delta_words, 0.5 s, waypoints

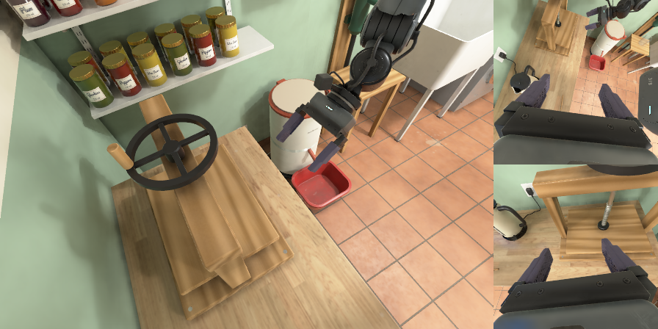R 73 422 327, -67 60 -44, -57 -4 82, 94. L 288 110 -145, -29 77 57, 84 -7 53, 94. Camera 1636, -8 81 57, 100 10 0

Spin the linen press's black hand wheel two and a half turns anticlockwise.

R left 143 up 134 near 15 tipnear 3 cw 21 tipleft 4 L right 0
